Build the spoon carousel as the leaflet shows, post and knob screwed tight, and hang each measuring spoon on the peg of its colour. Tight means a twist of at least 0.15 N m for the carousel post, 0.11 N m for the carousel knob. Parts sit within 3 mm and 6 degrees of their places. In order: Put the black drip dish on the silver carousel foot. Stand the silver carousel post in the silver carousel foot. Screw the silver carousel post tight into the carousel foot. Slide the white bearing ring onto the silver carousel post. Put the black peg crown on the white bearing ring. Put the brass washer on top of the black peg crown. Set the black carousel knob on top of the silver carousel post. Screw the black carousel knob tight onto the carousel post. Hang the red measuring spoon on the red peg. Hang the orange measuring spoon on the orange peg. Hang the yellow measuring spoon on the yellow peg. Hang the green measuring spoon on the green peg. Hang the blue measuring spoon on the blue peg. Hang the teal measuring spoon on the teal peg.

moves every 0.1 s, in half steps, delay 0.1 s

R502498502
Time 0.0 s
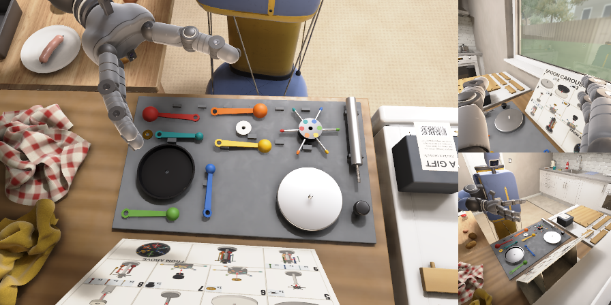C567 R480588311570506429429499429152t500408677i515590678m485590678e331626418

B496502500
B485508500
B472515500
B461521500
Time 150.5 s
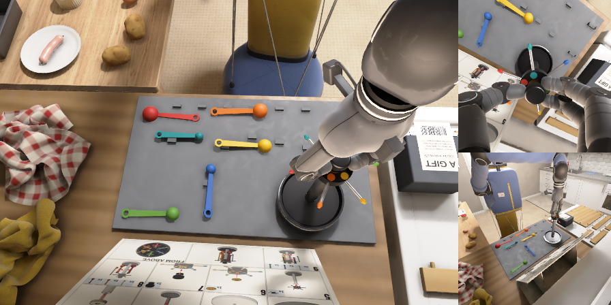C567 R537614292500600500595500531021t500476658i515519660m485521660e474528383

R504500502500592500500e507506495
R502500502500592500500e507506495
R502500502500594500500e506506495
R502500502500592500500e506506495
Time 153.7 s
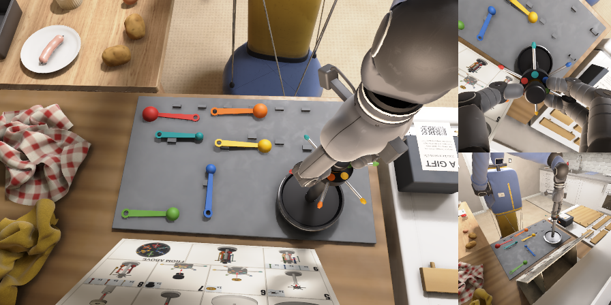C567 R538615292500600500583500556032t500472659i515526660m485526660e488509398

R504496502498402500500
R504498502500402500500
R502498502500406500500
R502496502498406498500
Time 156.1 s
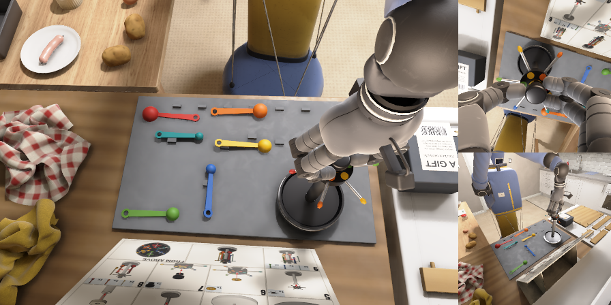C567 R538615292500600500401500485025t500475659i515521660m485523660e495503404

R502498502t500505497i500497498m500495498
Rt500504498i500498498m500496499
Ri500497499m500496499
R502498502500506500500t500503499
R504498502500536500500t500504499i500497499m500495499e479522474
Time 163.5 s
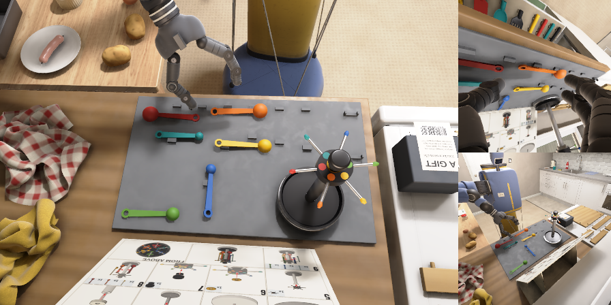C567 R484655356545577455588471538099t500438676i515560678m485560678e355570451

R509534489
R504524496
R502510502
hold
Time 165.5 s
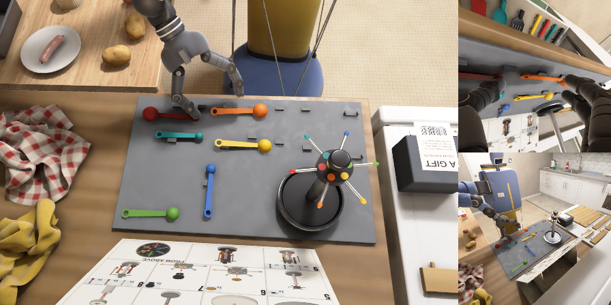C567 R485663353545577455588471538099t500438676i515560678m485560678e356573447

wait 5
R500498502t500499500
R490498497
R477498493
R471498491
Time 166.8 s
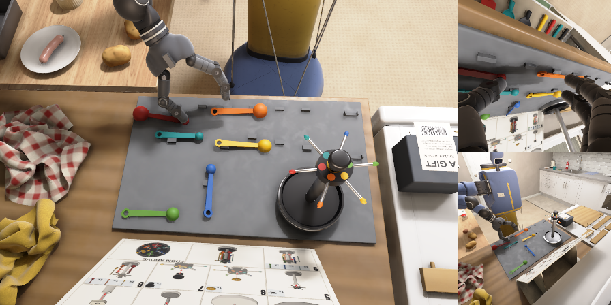C567 R476663351545577455588471539098t500440677i515560678m485560678e353576453

hold
Rt500497500
Rt500497500
R502496500t500502500i500496500m500496500
R498482500500498504500t500511500i500488500m500488500
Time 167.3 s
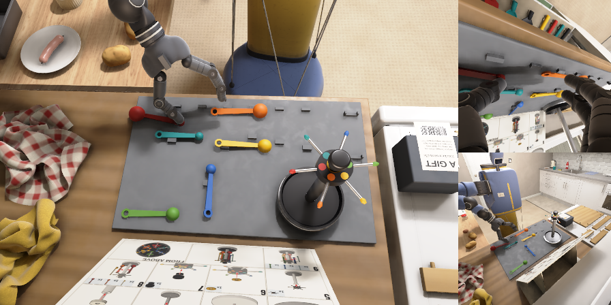C567 R474663350545577455588471539098t500439677i515560678m485560678e352577455

R494468499501494508500i500488500e506474501
R484466498502486520500t500509500i500488497m500488497e515456490
R471474495504478534500t500508495i500488489m500488489e523448473
R471482493505468540500t500510489i500487483m500487484e535440458
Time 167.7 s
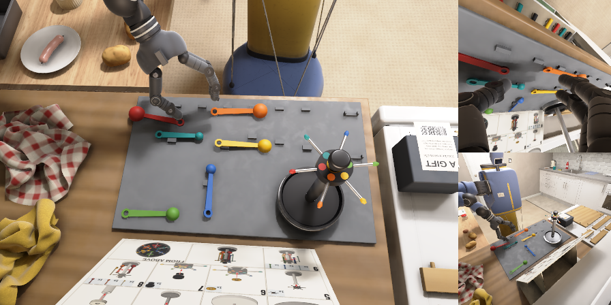C567 R472659350541581458587478543076t500449677i515548677m485548678e354571454

R473486493509462541500t500511485i500488486m500489486e548430446
R475490493511460541500t500512487i500489492m500490492e554432442
R475496495512458539500t500509492i500490498m500490497e557438439
R473502495516456536500i500494499m500494499
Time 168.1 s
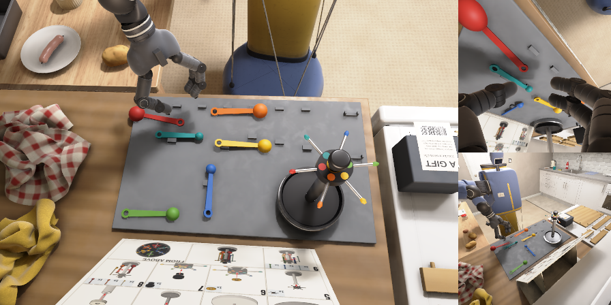C567 R464656348523594474573501569043t500465661i515530660m485531661e366554440

R469504495518454532500t500503499i500495500m500494500
R459508495518452530500t500503500i500497500m500496500
R453512495517454526500t500506500
R455514495516460520500t500504499i500500499m500500499e540474463
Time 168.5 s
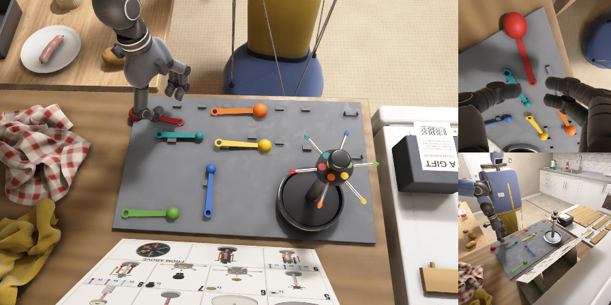C567 R455659347508599491543504590031t500470659i515524660m485524660e376546430

R461514496514470515500t500505499i500498499m500499499
R478506499507484509500t500499500i500499500m500499500
Rt500501500i500498500m500497500
Rt500501501i500500501m500500501
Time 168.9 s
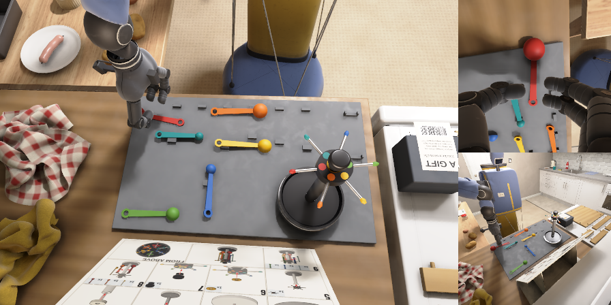C567 R447661347501600500526500597026t500475658i515523659m485523660e380543427

Rt500503500i500499500m500499500
R502502502t500501500i500501500m500501500
R496520500500498502500
R490540501500496500500
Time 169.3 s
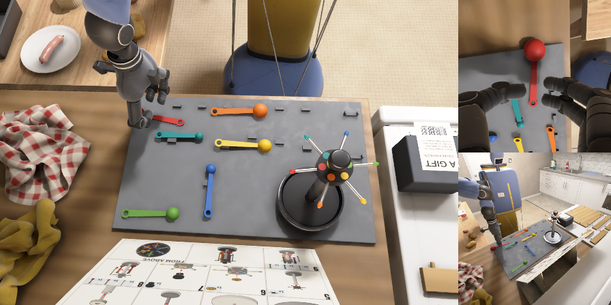C567 R447662347500600500526500597024t500476658i515523660m485522660e380543426

R492542501500496500500
R496534502
R502524502
R502516502
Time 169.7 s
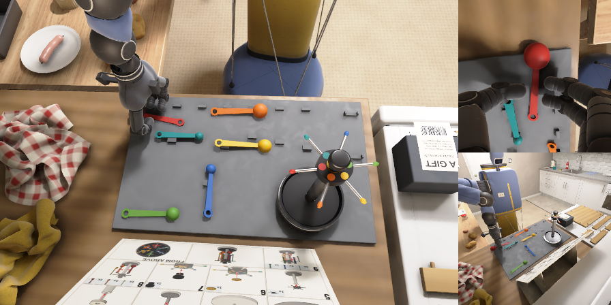C567 R445671347500600500524500597025t500475658i515523660m485523660e379549424

Re500504498
R502500502
hold
hold
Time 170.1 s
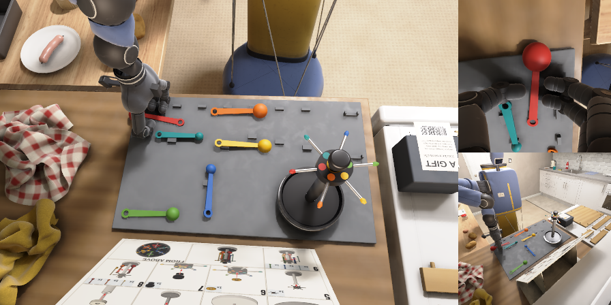C567 R445673347500600500524500597025t500475658i515523660m485523660e379549424

Rt500505501i500496501m500496501
R502500502500502500500
Ri500495500m500495500
R502500500t500503500i500495500m500495500
Rt500503500i500495500m500495500
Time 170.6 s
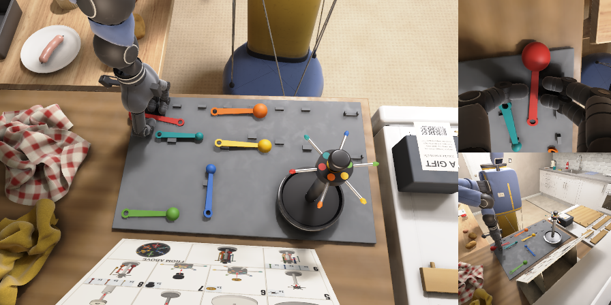C567 R445673347500600500524500597018t500479659i515520660m485520660e379549424

R502500502t500503500i500495500m500495500
Rt500503500i500495500m500495500
Rt500504500i500495500m500495500
Rt500504500i500495500m500495500
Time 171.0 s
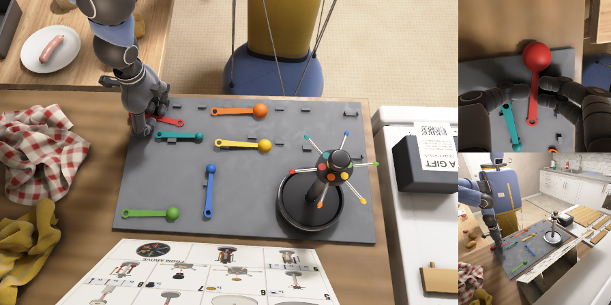C567 R445673347500600500524500597010t500482659i515514660m485514660e379549424

Rt500501500i500495500m500495500
Rt500501499i500499499m500499499
Rt500503498i500498498m500498498
hold
R502498502t500504498i500497499m500497499
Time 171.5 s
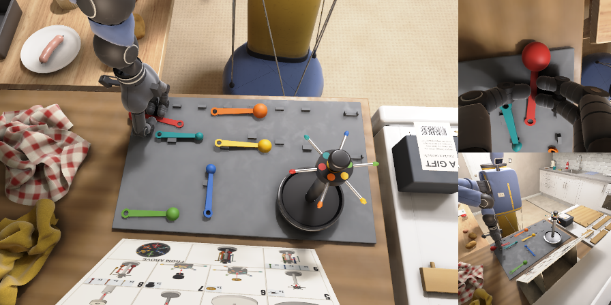C567 R445673347500600500524500597006t500483659i515512660m485512660e379549424

R502484502
R506468499498500498500
R521458490485502492500
R538456480470506483500
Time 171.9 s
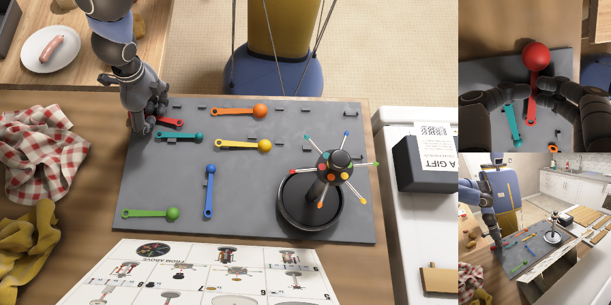C567 R446670346500600500524500597006t500483659i515512660m485512660e378548425

R553456470461512472500t500505497i500496498m500496498e443534563
R566456462457514463500e432552570
R572456458461512454500e428572571
R571456456466510448500e433588564
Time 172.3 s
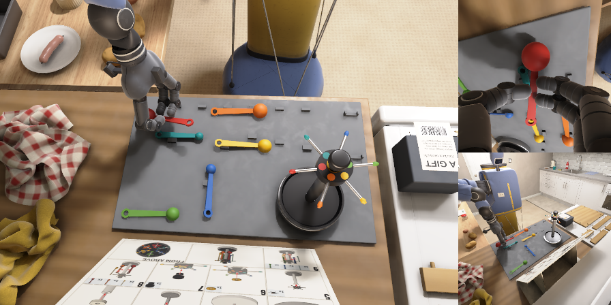C567 R457660339517595473534520592006t500483659i515511660m485512660e368553437

R573456453471506441500e440596555
R575458449477500438500e450598540
R574460443485494435500e468596516
R575462437491486435500e483594490
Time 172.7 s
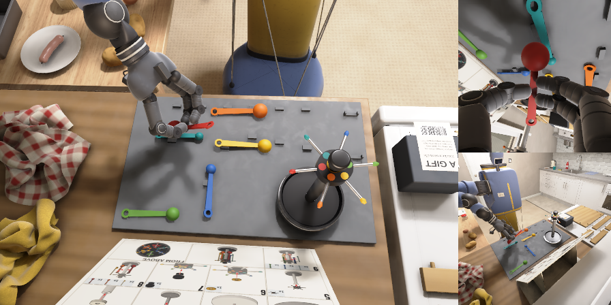C567 R474651328550573454547522585005t500484659i515511660m485512660e357570446

R575464433497476438500e501586460
R573468431499468442500e522582431
R572474427500462446500
R572478425500458450500
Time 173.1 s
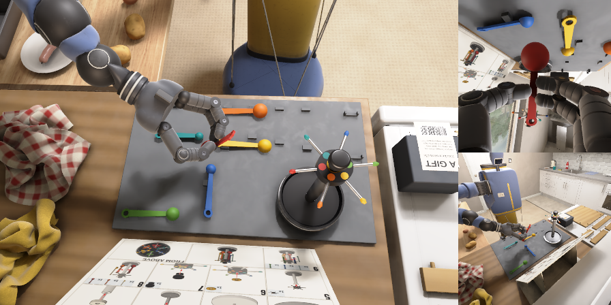C567 R491642313583543464538504592005t500484658i515511660m485512660e359585436

R570484428497458456500
R569488432495460460500
R566492442494464466500
R561494455493472473500
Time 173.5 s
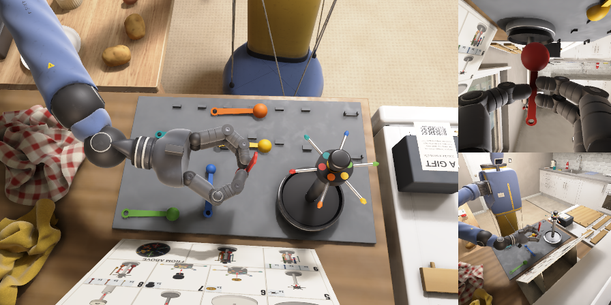C567 R505638298599514493507496600005t500484658i515511660m485512660e373604411

R543494475494484483500
hold
R504498502500500496500
R502498502
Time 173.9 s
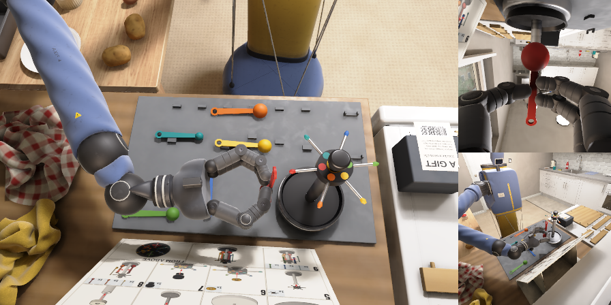C567 R513637291600501507493500600005t500484659i515511660m485512660e385615399

hold
R512496499498496500500
R520494500498488500500
R526492501498488500500
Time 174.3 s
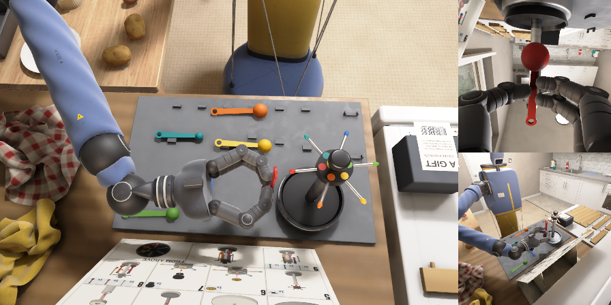C567 R515637291600500508492500600005t500484659i515511660m485512660e386616398

R528494503
R529496505
R531498505
R531498507500506502500
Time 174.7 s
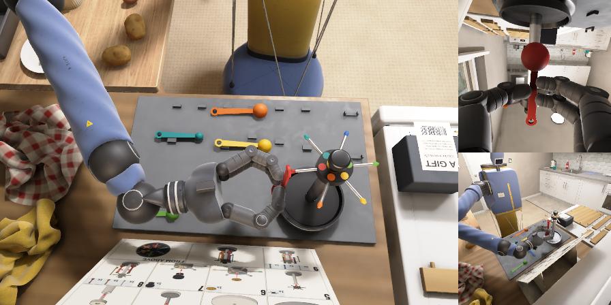C567 R520636291599501514486501599006t500483659i515511660m485512660e390615395

R527498511500512502500e489496509
R518496518498524500500e465496530
R513498523498536500500
R507500523500542500500
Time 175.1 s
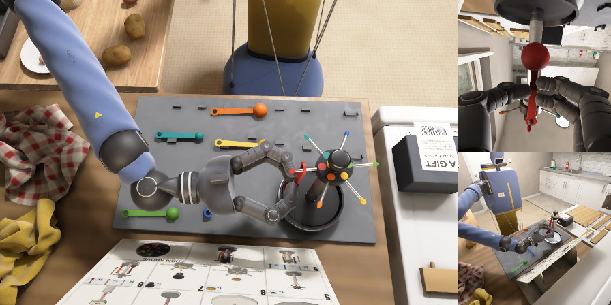C567 R526636293600501500500502600006t500483659i515511660m485512660e384614400

R507500523500542500500
R509500523500542500500
R510498521500542500500e464506540
R510500521500542502500
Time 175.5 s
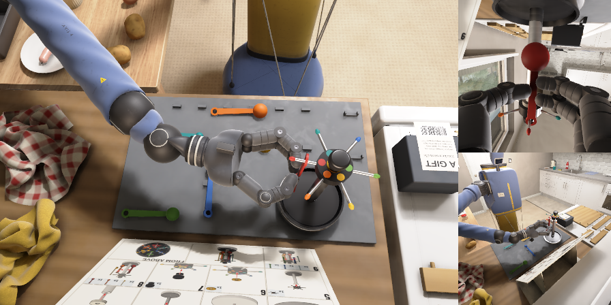C567 R527636297596501473527501596006t500483659i515511660m485512660e376615409

R513500523500540502500
R514498521500542500500
R516500518498542500500
R518500518498542500500e506522495
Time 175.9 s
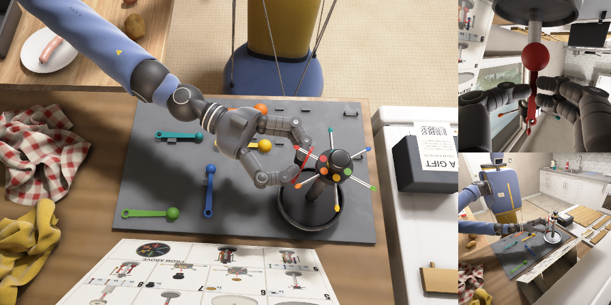C567 R529636300583501445555501583006t500483659i515511660m485512660e372617414

R520498516500540500500
R517498512500532500500
R511500509500522500500
R507498505500512500500t500505498m500495498
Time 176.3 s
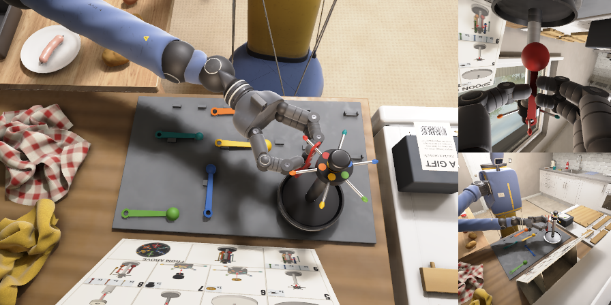C567 R532636303565501424576501565006t500483659i515511660m485512660e375622411

hold
hold
hold
hold
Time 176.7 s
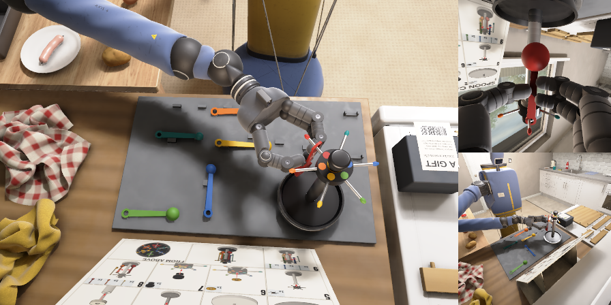C567 R532636303560501420580501560005t500483659i515511660m485512660e376623410

Rt500504498i500497498m500497498
R502498502502500498500t500501500i500499500m500499500
Rt500499500i500501500m500501500
Rt500497500i500503500m500503500
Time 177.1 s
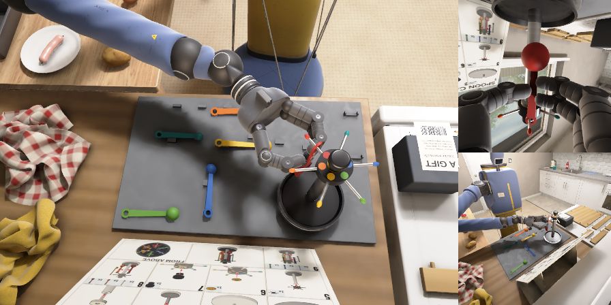C567 R532636303560501420580500560005t500483659i515511660m485512660e376623410

Rt500496500i500505500m500504500
Rt500491500i500511500m500511500
Rt500494499i500510500
hold
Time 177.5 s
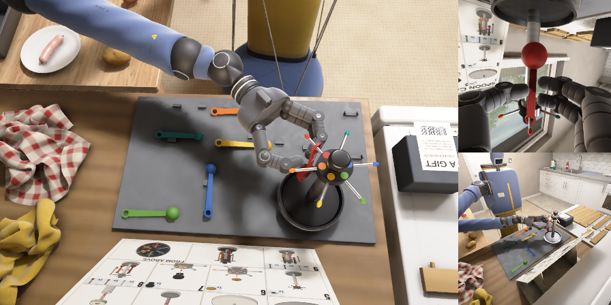C567 R532636303560501420580500560015t500479660i515516660m485516660e376623410

hold
R501498506
R490498521498500502500
R478498539
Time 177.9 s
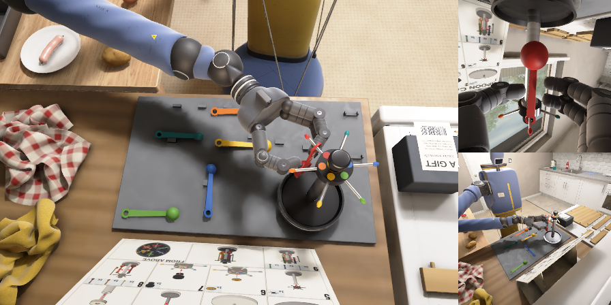C567 R532636303560501420580500560026t500475658i515523660m485523661e376623410

R472496552502500500500t500501500
R470492556508498499500e461478547
R477486565525496493500e457442547
R486480572543496489500e459426545
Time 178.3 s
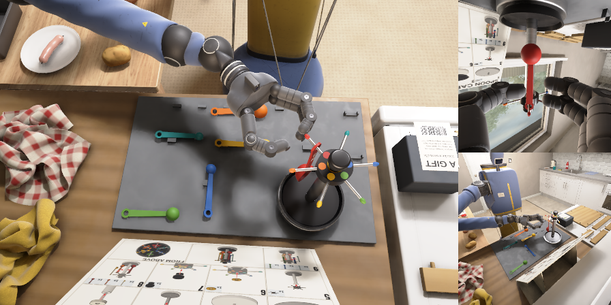C567 R526636313561503421580499561025t500475658i515523660m485523661e369622419

R493480565551498488500e472424533
R500484554553502488500e487418514
R505490548553506488500e502408496
R503496544553512490500e511406489
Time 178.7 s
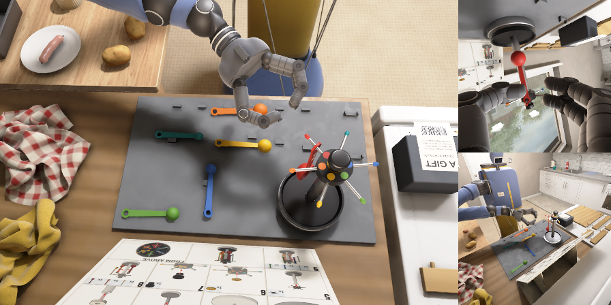C567 R524633328563523426577470556025t500476658i515523660m485523661e364606425

R503490542551516492500e520396484
R507496543551520492500e530398477
R507500542551524492500e539402471
R504502538552528494500e541402471
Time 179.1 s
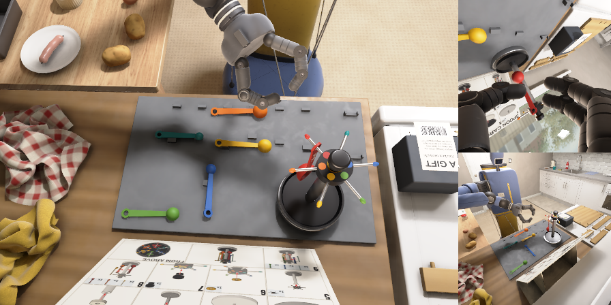C567 R524634338558544432578445531025t500476658i515523660m485523661e367586421

R500506536550532494500e547404472
R500506534548538497500
R498508534550542496500
R496514533548544499500
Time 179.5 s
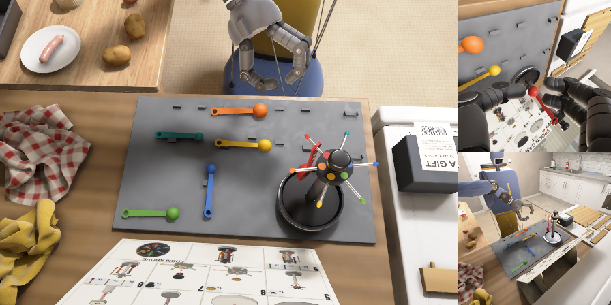C567 R523636346547564439576436491025t500476658i515523660m485523661e378566415

R491516529546548499500
R489518523544550501500e561434473
R484520520543552503500
R480520514541552503500
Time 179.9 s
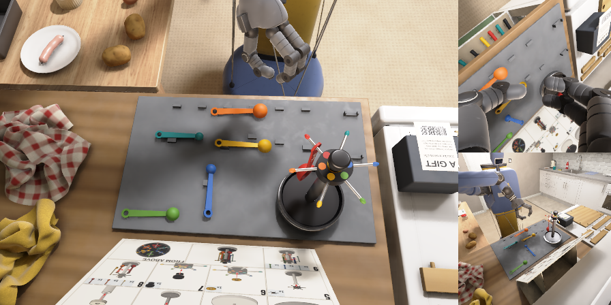C567 R520641352530582451562445445025t500476658i515523660m485523661e390551408

R473524509539552506500
R466526504539552508500e544470481
R461528496541552507500e541470485
R454530489541550507500e539468491
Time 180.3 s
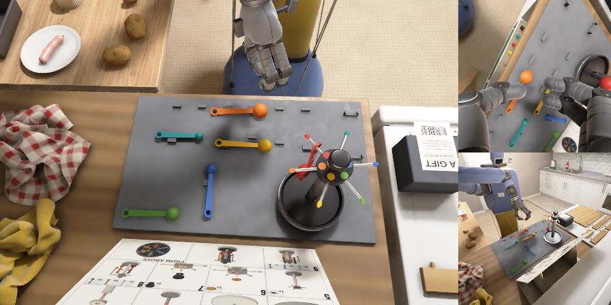C567 R513647355512595470534467412025t500476658i515523660m485523661e401544403

R445538478543546509500e529486487
R445542474541538507500e517518476
R455548477533526504500e516516478
R472540485520514502500e517496490
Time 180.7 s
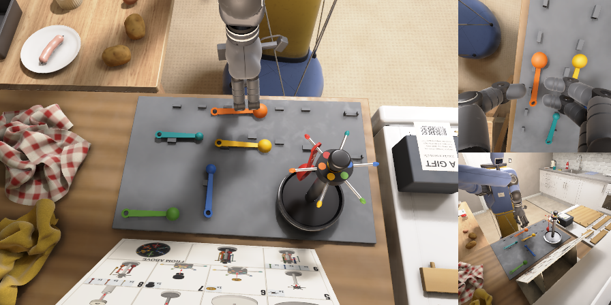C567 R502656351502600499502499400025t500476658i515523660m485523661e406542400

R491516495508504501500e513494494
Re506498497
hold
hold
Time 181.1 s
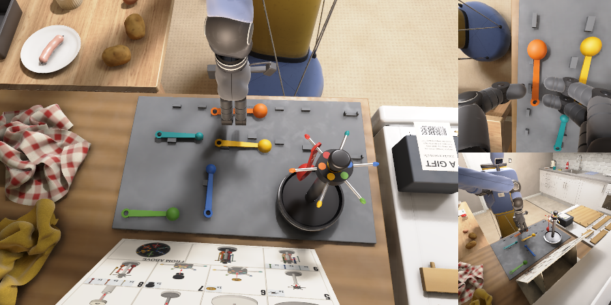C567 R498661350502600509496509401025t500476658i515523660m485523661e409541399

R504522502500498500500
R508542503500496502500
R508544503
R506532503
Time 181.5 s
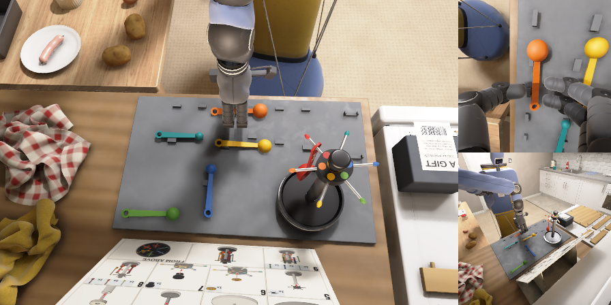C567 R498666350501600509498509400025t500476658i515523660m485523661e410544396

R502524504
R502516504
Re500504498
hold
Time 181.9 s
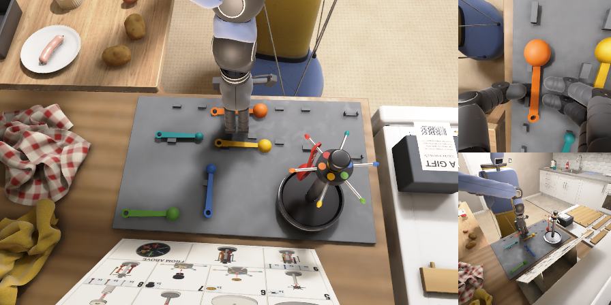C567 R499672350501600509498509400025t500476658i515523660m485523660e410548394

hold
hold
hold
hold
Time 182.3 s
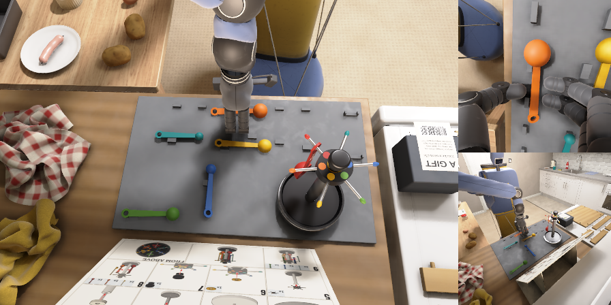C567 R499672350501600509498509400025t500476658i515523660m485523660e410547394

hold
hold
Rt500504500i500496500m500496500
R502502502500502500500t500505500i500495500m500495500
